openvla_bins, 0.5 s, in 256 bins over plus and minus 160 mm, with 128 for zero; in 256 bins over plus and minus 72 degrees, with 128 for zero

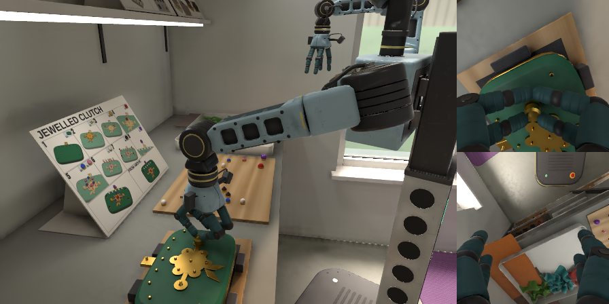R 362 -335 1273, 0 93 36, -62 28 -73, 112, tips 19 -66 131, 19 66 131, -19 66 131, -19 -66 131. L -50 183 678, 0 93 37, 79 22 -57, 0, tips 19 6 108, 19 -7 108, -19 -13 109, -19 13 109. Base. Camera 476, 0 -93 -36

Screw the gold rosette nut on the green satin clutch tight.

128 128 128 128 128 128 255 128 128 128 128 128 128 128 128 128 128 128 128 133 131 121 128 182 149 0 128 128 128 128 128 128 128 128 128 128 128 128 128 128 128
